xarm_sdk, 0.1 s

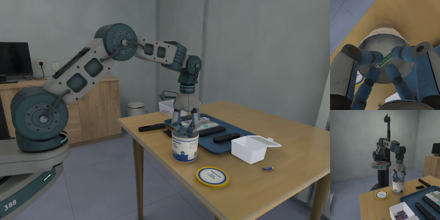R 513 456 115, 0 0 -100, 70 71 0, 13, tips 0 -18 154, 29 0 158, 0 15 153, -28 0 158. Camera 619 -315 443, -23 93 -30, 97 24 1
arm.set_servo_cartesian([513.4, 456.5, 115.1, -179.8, -0.1, 135.6])
arm.set_gripper_position(71)
arm.move_thumb(0.0, -17.6, 154.2)
arm.move_index(28.5, 0.0, 157.9)
arm.move_middle(0.0, 14.8, 152.9)
arm.move_ring(-28.4, 0.0, 157.6)

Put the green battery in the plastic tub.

arm.set_servo_cartesian([513.4, 456.6, 114.2, -179.8, -0.1, 135.6])
arm.set_gripper_position(67)
arm.move_thumb(0.0, -17.4, 154.1)
arm.move_index(13.8, 0.0, 152.2)
arm.move_middle(0.0, 14.1, 152.2)
arm.move_ring(-14.1, 0.0, 151.9)
